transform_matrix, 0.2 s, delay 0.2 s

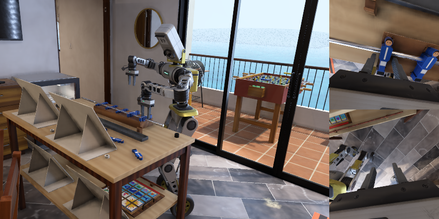R 299 -330 188, 0 0 -100, 51 -86 0, 46. L 328 224 78, 0 0 -100, 51 -86 0, 46. Base. Camera 782 1778 610, -34 -90 -29, -94 34 5
right matrix: 0.860 0.510 0.002 0.299 0.510 -0.860 -0.002 -0.330 0.000 0.003 -1.000 0.188; gripper: 0.046
left matrix: 0.863 0.506 0.000 0.328 0.506 -0.863 0.003 0.224 0.001 -0.002 -1.000 0.078; gripper: 0.046
base: 0.000 0.000 0.000

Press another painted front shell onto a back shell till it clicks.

left matrix: 0.863 0.505 0.000 0.328 0.505 -0.863 0.003 0.224 0.001 -0.003 -1.000 0.100
